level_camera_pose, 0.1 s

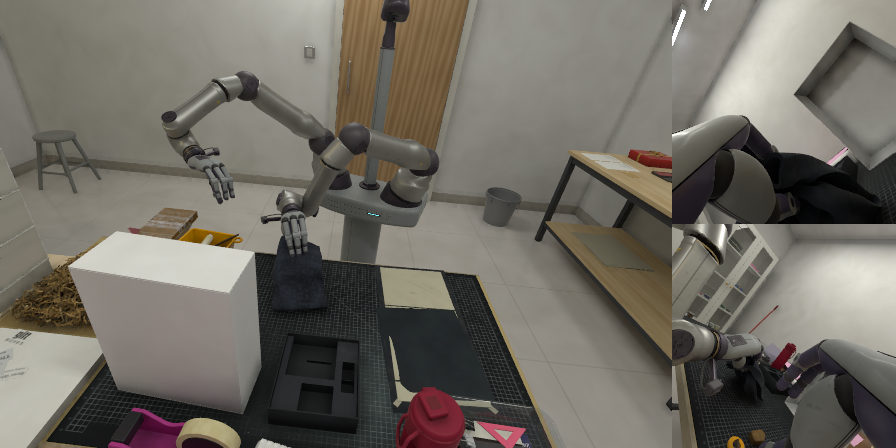R -306 474 931, 38 84 -40, 57 -55 -61, 60, tips 16 13 137, 26 89 138, 6 90 138, -15 90 133. L -74 545 764, 25 56 -79, -4 82 57, 8, tips 15 -37 137, 23 -60 139, 5 -62 140, -12 -56 135. Camera 654, 4 50 86, 100 -7 0
R424618483538584460557445439060t500500500i500500500m500500500r500500500 L481636441525556421496582557008t500500500i500500500m500500500r500500500

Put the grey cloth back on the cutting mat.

Rt500499500i500501500 L480637450526556422497582558000t506461482i498527488m500517491r501503499
